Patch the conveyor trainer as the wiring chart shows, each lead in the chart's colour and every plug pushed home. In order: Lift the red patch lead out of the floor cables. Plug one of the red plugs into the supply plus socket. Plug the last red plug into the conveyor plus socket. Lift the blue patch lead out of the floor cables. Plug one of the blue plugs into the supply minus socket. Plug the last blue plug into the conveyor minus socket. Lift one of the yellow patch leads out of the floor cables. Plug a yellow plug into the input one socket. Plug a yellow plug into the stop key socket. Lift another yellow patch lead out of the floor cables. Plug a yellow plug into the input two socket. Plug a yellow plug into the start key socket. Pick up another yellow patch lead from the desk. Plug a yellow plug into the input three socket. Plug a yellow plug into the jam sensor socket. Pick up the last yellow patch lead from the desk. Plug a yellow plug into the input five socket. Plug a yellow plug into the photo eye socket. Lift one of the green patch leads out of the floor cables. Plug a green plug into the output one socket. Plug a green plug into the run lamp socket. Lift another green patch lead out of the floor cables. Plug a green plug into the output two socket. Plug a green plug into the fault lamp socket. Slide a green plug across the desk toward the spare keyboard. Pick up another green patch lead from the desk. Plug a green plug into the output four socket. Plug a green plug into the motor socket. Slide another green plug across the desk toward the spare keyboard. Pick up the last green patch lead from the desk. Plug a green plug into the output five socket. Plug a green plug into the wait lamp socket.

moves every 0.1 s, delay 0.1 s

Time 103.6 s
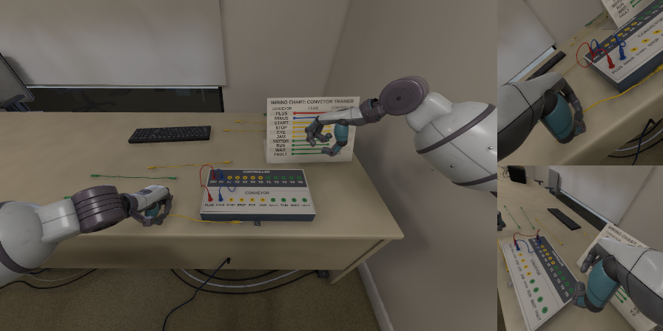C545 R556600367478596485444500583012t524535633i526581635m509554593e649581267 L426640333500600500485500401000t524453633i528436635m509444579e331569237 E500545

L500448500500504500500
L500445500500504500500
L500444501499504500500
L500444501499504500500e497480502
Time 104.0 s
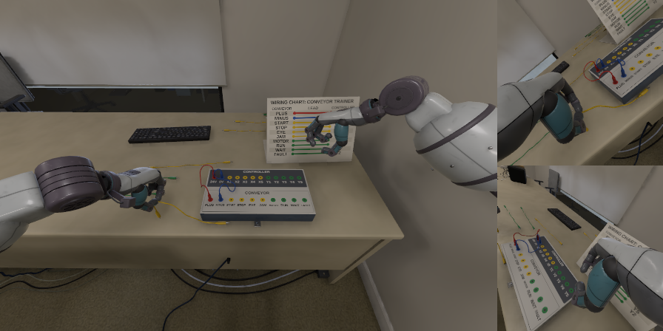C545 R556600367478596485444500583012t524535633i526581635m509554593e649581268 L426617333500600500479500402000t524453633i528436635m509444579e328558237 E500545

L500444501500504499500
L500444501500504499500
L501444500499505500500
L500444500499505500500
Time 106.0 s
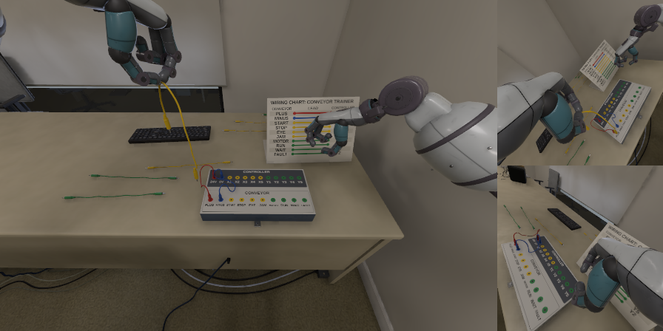C545 R555600367478596485444500583012t524535633i526581635m509554593e649581268 L458535343500600499450500413000t524453633i528436635m509444579e356549295 E500545

R476498494499500502500 L549497516501504500500
R466497491499500502500 L544498514501504500500
R458496490498500502500 L539499513501503499500
R450496488498500503500 L533499511501503499500
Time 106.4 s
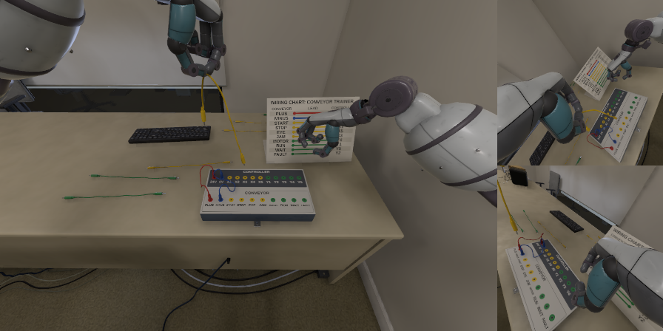C545 R543599364476596484444500583012t524535633i526581635m509554593e644584273 L480534350499600499445499417000t524453633i528436635m509444579e376546312 E500545

R447496487498500503500 L528498509
R448496487498500503500 L523499507500502499500
R451495488498500503500 L518499506
R458496489499500503500e481508518 L512500504501501500500
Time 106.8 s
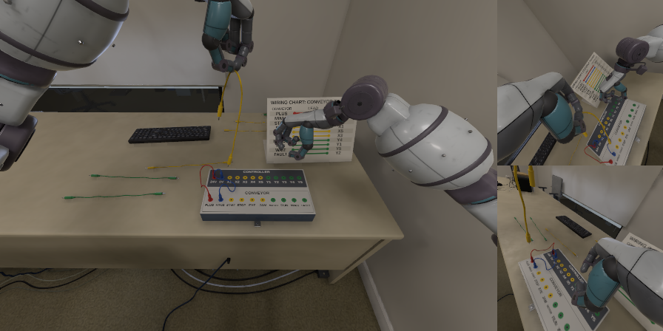C545 R525597360473594481444501583012t524535633i526581635m509554593e637588280 L491533353500600499443499418000t524453633i528436635m509444579e383545317 E500545

R466497491499500503500e485505514 L507500502501501500500
R477498494
R486498497 L501499500
R494499499
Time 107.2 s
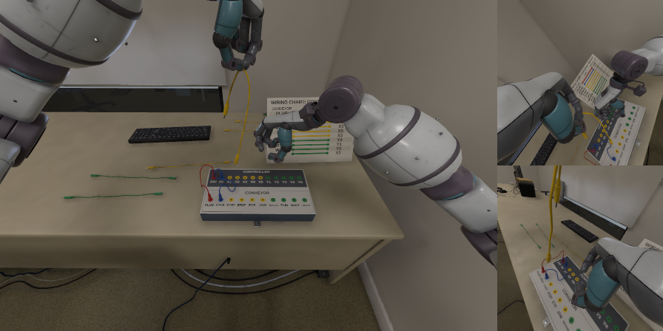C545 R510596356470593479444500583012t524535633i526581635m509554593e630591287 L495533354500600500441499419000t524453633i528436635m509444579e387545319 E500545

hold
hold
hold
hold
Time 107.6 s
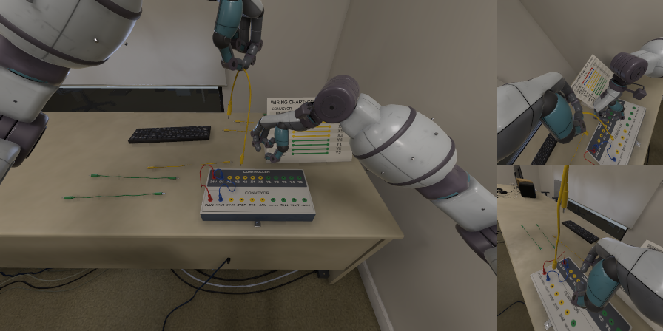C545 R508595356469593479444500583012t524535633i526581635m509554593e629591288 L495533354500600500441500419000t524453633i528436635m509444579e386545319 E500545

hold
hold
hold
hold
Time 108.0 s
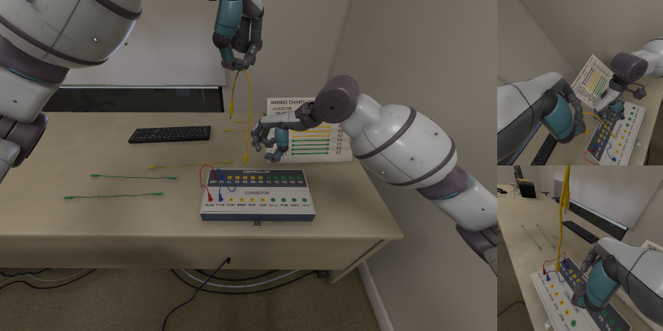C545 R508595356469593479444500583012t524535633i526581635m509554593e629591288 L495533354500600500441500419000t524453633i528436635m509444579e386545319 E500545

hold
hold
hold
hold
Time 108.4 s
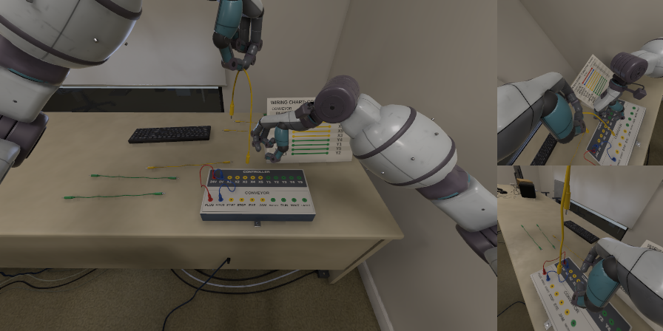C545 R508595356469593479444500583012t524535633i526581635m509554593e629591288 L495533354500600500441500419000t524453633i528436635m509444579e386545319 E500545

hold
hold
hold
hold
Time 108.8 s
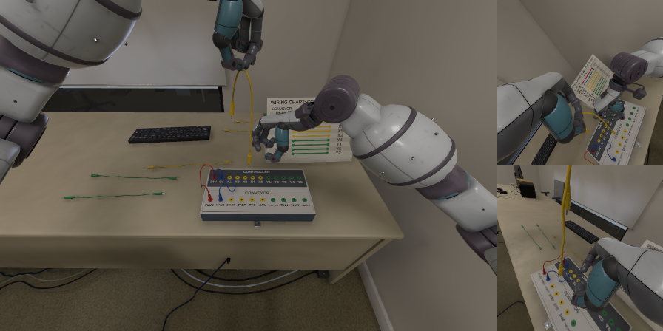C545 R508595356469593479444500583012t524535633i526581635m509554593e629591288 L495533354500600500441500419000t524453633i528436635m509444579e386545319 E500545

hold
hold
hold
hold
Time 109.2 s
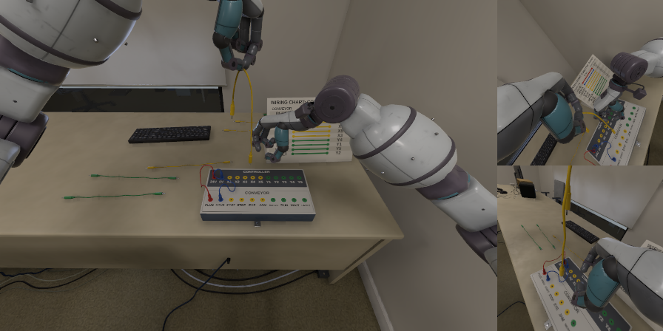C545 R508595356469593479444500583012t524535633i526581635m509554593e629591288 L495533354500600500441500419000t524453633i528436635m509444579e386545319 E500545

hold
hold
hold
hold
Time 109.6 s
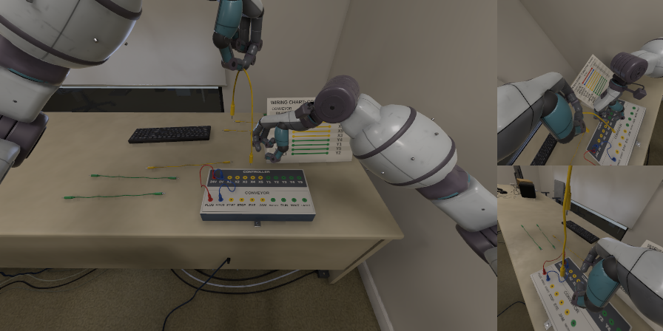C545 R508595356469593479444500583012t524535633i526581635m509554593e629591288 L495533354500600500441500419000t524453633i528436635m509444579e386545319 E500545

R498500499
R496500497500500501500
R493499495
R490498493500500502500
R487497491
